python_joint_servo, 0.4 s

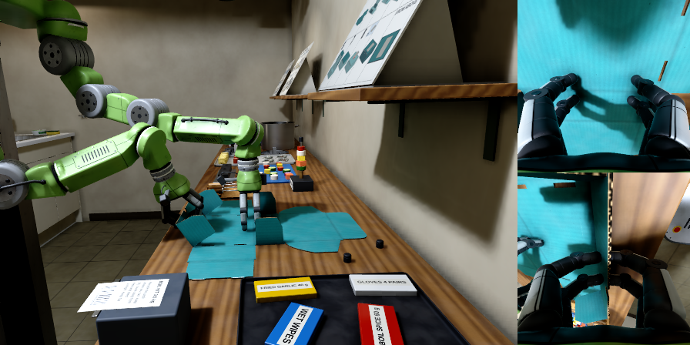R joints -23 -22 41 90 39 -106 -126, 458 -17 34, 31 22 -93, -95 -1 -32, 0, tips 18 -10 129, 18 6 129, -18 8 129, -18 -8 130. L joints -17 36 26 24 33 -104 -40, 626 31 18, 1 -1 -100, -1 100 -1, 77, tips 18 47 147, 18 -46 147, -18 -47 146, -18 47 147. Torso joints 736. Base. Camera 649 -911 361, 0 98 -21, 100 -1 -3
right.servo_j([-0.395, -0.376, 0.708, 1.577, 0.674, -1.855, -2.196])
right.gripper.move(0.000)
right.move_thumb(0.018, -0.010, 0.129)
right.move_index(0.018, 0.006, 0.129)
right.move_middle(-0.018, 0.008, 0.129)
right.move_ring(-0.018, -0.008, 0.130)
left.servo_j([-0.292, 0.635, 0.457, 0.421, 0.573, -1.813, -0.703])
left.gripper.move(0.077)
left.move_thumb(0.018, 0.047, 0.147)
left.move_index(0.018, -0.046, 0.147)
left.move_middle(-0.018, -0.047, 0.146)
left.move_ring(-0.018, 0.047, 0.147)
torso.move(0.736)
base.move(0.000, 0.000, 0.000)

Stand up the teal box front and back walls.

right.servo_j([-0.306, -0.111, 0.808, 1.170, 1.014, -2.243, -1.993])
right.move_thumb(0.018, 0.002, 0.121)
right.move_index(0.018, -0.013, 0.116)
right.move_middle(-0.018, -0.010, 0.117)
right.move_ring(-0.018, 0.013, 0.114)
left.servo_j([-0.294, 0.647, 0.423, 0.411, 0.556, -1.787, -0.712])
left.gripper.move(0.076)
left.move_index(0.018, -0.045, 0.147)
left.move_ring(-0.018, 0.043, 0.147)
